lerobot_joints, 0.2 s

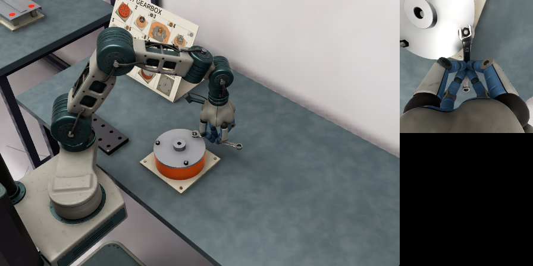R joints -48 87 28 90 0 63 -14, 503 -142 957, 0 0 -100, 91 -41 0, 7, tips 0 -13 157, 14 0 158, 0 13 158, -12 0 158. Torso joints 590. Base. Camera -243 -740 1966, 52 46 -72, 67 -74 0
{"j1.pos": -48.1, "j2.pos": 87.0, "j3.pos": 27.6, "j4.pos": 89.7, "j5.pos": -0.3, "j6.pos": 62.5, "j7.pos": -14.1, "grip.pos": 4, "thumb_x.pos": 0.0, "thumb_y.pos": -12.6, "thumb_z.pos": 157.3, "index_x.pos": 13.6, "index_y.pos": 0.0, "index_z.pos": 158.1, "middle_x.pos": 0.0, "middle_y.pos": 13.2, "middle_z.pos": 157.6, "ring_x.pos": -12.1, "ring_y.pos": 0.0, "ring_z.pos": 157.9, "t1.pos": 590.5, "forward.pos": 0.0, "left.pos": 0.0, "turn_left.pos": 0.0}

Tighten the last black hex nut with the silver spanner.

{"j1.pos": -48.3, "j2.pos": 87.9, "j3.pos": 26.8, "j4.pos": 90.8, "j5.pos": 0.8, "j6.pos": 62.3, "j7.pos": -9.8, "grip.pos": 0, "thumb_x.pos": 0.0, "thumb_y.pos": 8.8, "thumb_z.pos": 143.8, "index_x.pos": -20.0, "index_y.pos": 0.0, "index_z.pos": 134.5, "middle_x.pos": 0.0, "middle_y.pos": -18.1, "middle_z.pos": 135.8, "ring_x.pos": 19.7, "ring_y.pos": 0.0, "ring_z.pos": 134.9, "t1.pos": 590.5, "forward.pos": -0.1, "left.pos": 0.0, "turn_left.pos": 0.0}
